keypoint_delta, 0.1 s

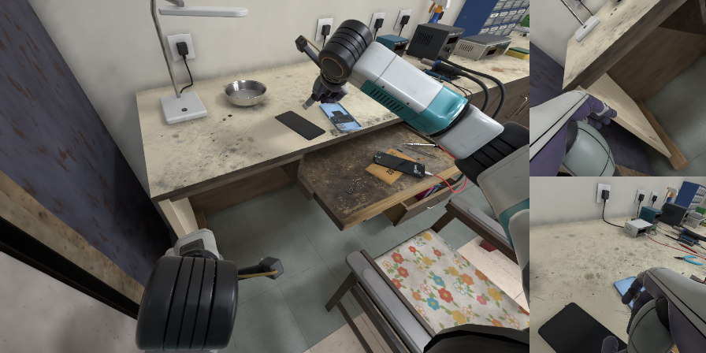R 136 289 573, -33 91 25, 63 1 78, 25, tips 16 17 106, 16 79 105, 6 36 86, -9 31 79, -18 32 70. L -97 405 155, 0 100 0, 44 0 -90, 93, tips 15 10 122, 21 -103 119, 4 -105 123, -13 -106 119, -28 -101 98. Camera 1265, 0 72 70, 100 0 0

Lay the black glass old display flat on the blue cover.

R484505488502497522504497508t500500500i499500501m500500500r500500499l500500500 L500500500
